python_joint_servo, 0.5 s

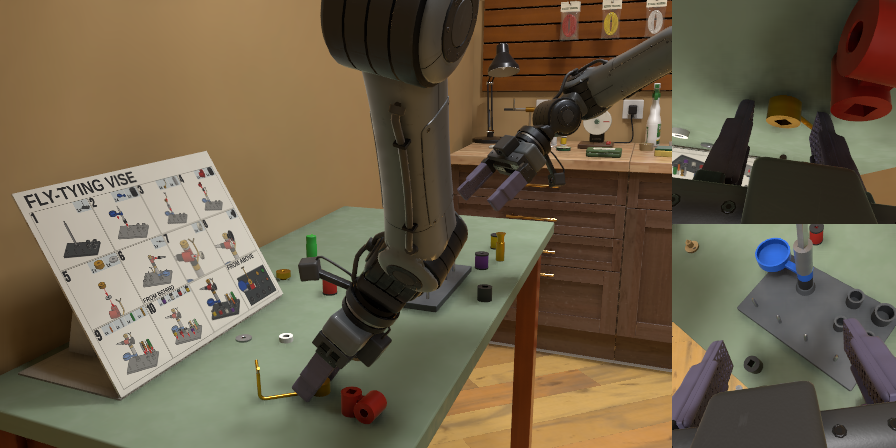R joints -54 -7 36 117 -66 -8 -11, 153 -257 174, 61 46 -64, 60 -80 0, 94. L joints 29 44 -110 90 28 -40 -105, 321 209 19, 56 -11 -82, 19 98 0, 48. Torso joints 704. Base. Camera 58 954 424, 29 -93 -24, -96 -29 -3
right.servo_j([-0.941, -0.125, 0.633, 2.037, -1.145, -0.140, -0.200])
right.gripper.move(0.094)
left.servo_j([0.499, 0.763, -1.926, 1.578, 0.495, -0.703, -1.828])
left.gripper.move(0.048)
torso.move(0.704)
base.move(0.000, 0.000, 0.000)

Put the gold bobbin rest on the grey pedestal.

left.gripper.move(0.001)
